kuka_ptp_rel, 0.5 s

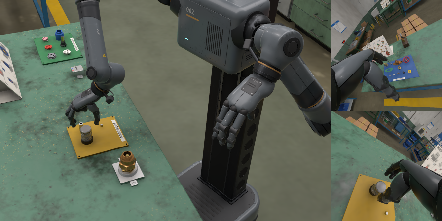R joints 107 49 -128 107 -117 60 -50, 515 -187 99, 0 0 -100, 77 -64 0, 62, tips 16 7 124, 27 86 125, 6 86 124, -13 40 67. L joints 14 63 31 129 71 -109 26, 452 405 430, 0 0 -100, -100 0 0, 96, tips 17 13 122, 29 -106 123, 6 -107 125, -18 -107 121. Torso joints 703. Base. Camera 1122 857 1106, -54 -56 -63, -73 68 2

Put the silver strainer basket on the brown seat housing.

R: PTP_REL {A1 -3.23, A2 -2.47, A3 0.06, A4 -2.67, A5 -1.94, A6 -0.73, A7 1.71}
R: GRIP(53.0)
R: SET_thumb({thumb_x 0.5, thumb_y 6.8, thumb_z 0.5})
R: SET_index({index_x -0.3, index_y -5.8, index_z 0.1})
R: SET_middle({middle_x 0.0, middle_y -4.2, middle_z 1.0})
L: PTP_REL {A1 0.00, A2 0.00, A3 -0.04, A4 -0.06, A5 -0.02, A6 0.04, A7 -0.04}
